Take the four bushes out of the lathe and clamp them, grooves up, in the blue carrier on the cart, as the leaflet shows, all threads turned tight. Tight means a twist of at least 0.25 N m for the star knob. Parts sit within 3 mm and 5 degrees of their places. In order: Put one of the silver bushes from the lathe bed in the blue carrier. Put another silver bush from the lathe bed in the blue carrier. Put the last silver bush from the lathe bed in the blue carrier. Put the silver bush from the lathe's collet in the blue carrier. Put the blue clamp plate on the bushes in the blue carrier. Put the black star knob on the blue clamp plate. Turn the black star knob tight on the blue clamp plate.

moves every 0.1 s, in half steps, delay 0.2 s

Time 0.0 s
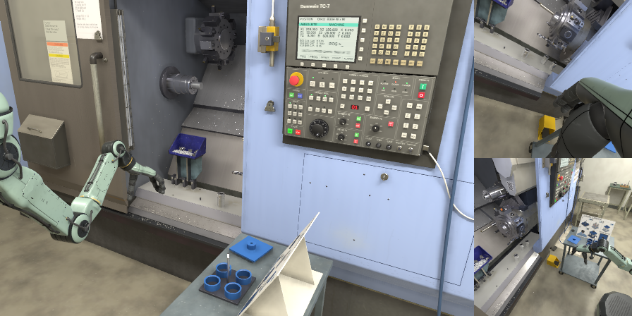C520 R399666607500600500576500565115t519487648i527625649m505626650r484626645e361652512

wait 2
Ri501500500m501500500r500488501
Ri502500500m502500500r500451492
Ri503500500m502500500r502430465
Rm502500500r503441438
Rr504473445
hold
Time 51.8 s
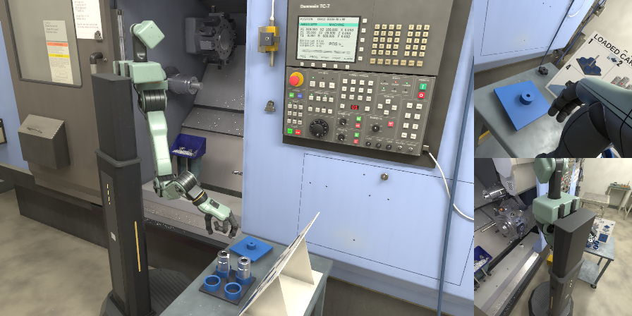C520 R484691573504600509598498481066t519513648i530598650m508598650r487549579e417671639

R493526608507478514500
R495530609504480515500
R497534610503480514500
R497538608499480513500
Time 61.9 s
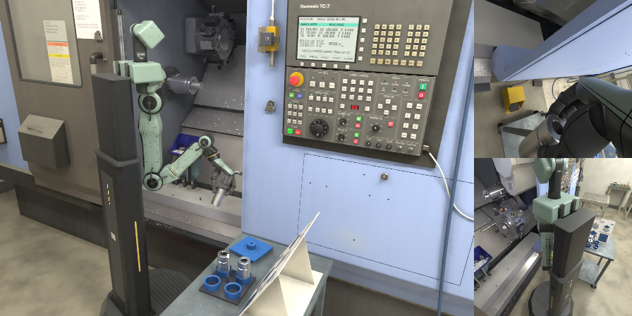C520 R481687658481592465597522506040t519526649i531584650m508585650r486552568e395680676

R517450399498518490500
R515446400497520488500
R514442402495520487500
R513440403493522486500
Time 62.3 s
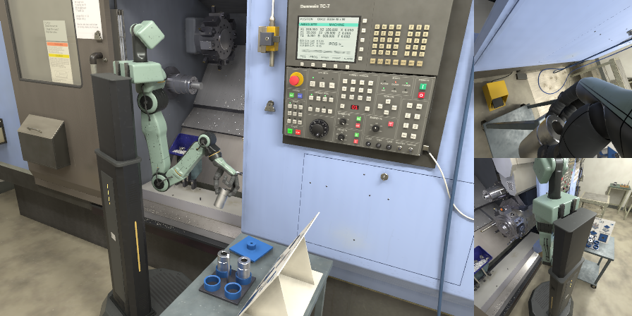C520 R486678636484593468599515494040t519526649i531584650m508585650r486552568e407680673

R515440404493522486500
R519442404493522486500
R522446403496522489500
R521452400498518490500
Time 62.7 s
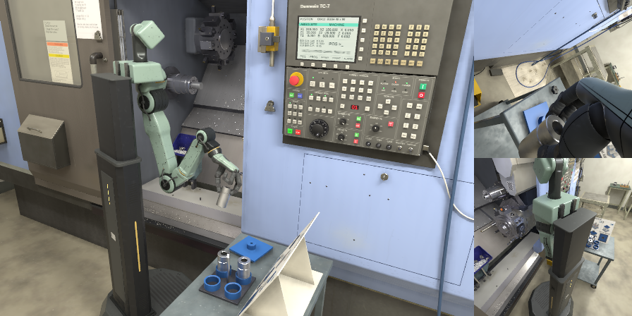C520 R489665615488594467597504478040t519526649i531584650m508585650r486552568e419677665

R519460395499514491500
R516468392501510492500
R514476391504506491500
R510484389506504492500
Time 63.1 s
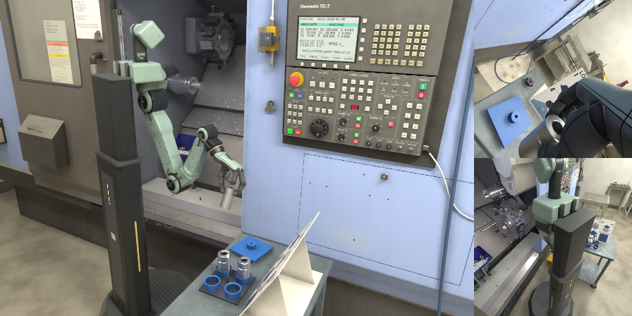C520 R493656593491594468594498466040t519526648i531584650m508585650r486552568e430672651

R507492388507502490500
R503496386506498487500
R501500387506496487500
R499504386507496488500
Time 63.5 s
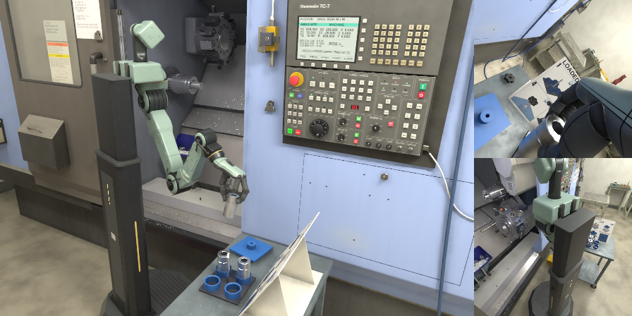C520 R496654569496596474593494464040t519526648i531584650m508585650r486552568e433665636

R498508388508496486500
R498510388507496483500
R496514392507496483500
R494516397509496484500
